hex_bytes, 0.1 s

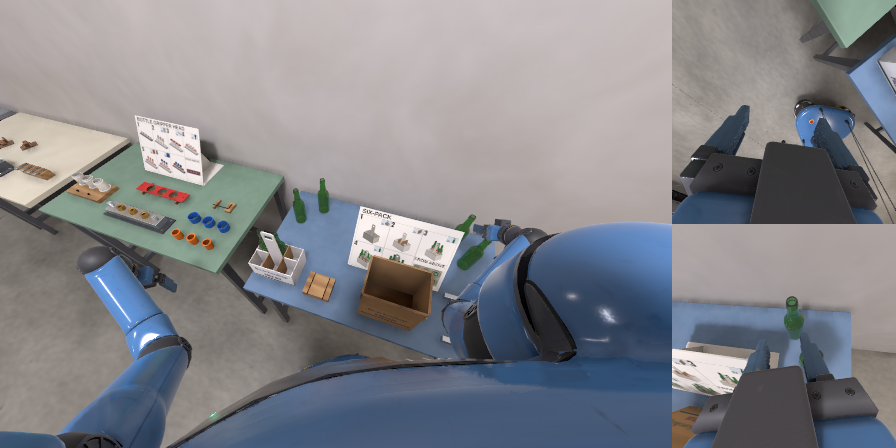R 564 697 494, 4 71 70, 100 0 -5, 45. L -598 736 262, 0 100 0, 96 0 28, 94. Base. Head -16 54. Camera 988, 0 80 59, 100 0 0

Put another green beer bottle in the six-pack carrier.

794894831800800800865800800800800800800000800800800800800
